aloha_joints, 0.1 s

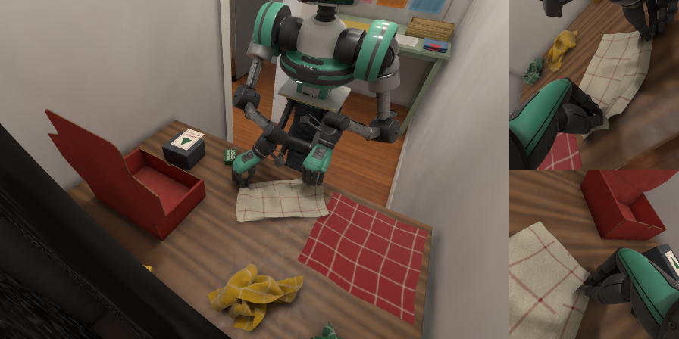R joints 43 2 -50 81 -9 -104 86, 534 -25 17, 1 -1 -100, 72 -69 1, 0, tips 14 37 126, 21 50 125, 3 50 126, -13 47 122, -28 49 109. L joints 3 25 -16 132 10 -85 24, 421 167 51, 1 1 -100, -100 8 -1, 0, tips 15 -38 126, 21 -51 126, 2 -48 126, -13 -47 122, -28 -49 109. Torso joints 260. Base. Camera 1049 300 694, -62 -34 -70, -51 86 4
[0.056, 0.434, -0.278, 2.302, 0.167, -1.486, 0.414, 0.00, 0.015, -0.038, 0.126, 0.021, -0.051, 0.126, 0.002, -0.048, 0.126, -0.013, -0.047, 0.122, -0.028, -0.049, 0.109, 0.752, 0.028, -0.881, 1.419, -0.164, -1.813, 1.493, 0.00, 0.014, 0.037, 0.126, 0.021, 0.050, 0.125, 0.003, 0.050, 0.126, -0.013, 0.047, 0.122, -0.028, 0.049, 0.109, 0.260, 0.000, 0.000, 0.000]

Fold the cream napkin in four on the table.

[0.057, 0.434, -0.277, 2.316, 0.164, -1.491, 0.416, 0.00, 0.019, -0.077, 0.106, 0.019, -0.030, 0.116, 0.004, -0.039, 0.120, -0.013, -0.047, 0.122, -0.028, -0.050, 0.109, 0.756, 0.040, -0.883, 1.454, -0.166, -1.829, 1.471, 0.00, 0.016, 0.054, 0.121, 0.020, 0.044, 0.123, 0.004, 0.044, 0.124, -0.013, 0.047, 0.122, -0.028, 0.049, 0.109, 0.260, 0.000, 0.000, 0.000]
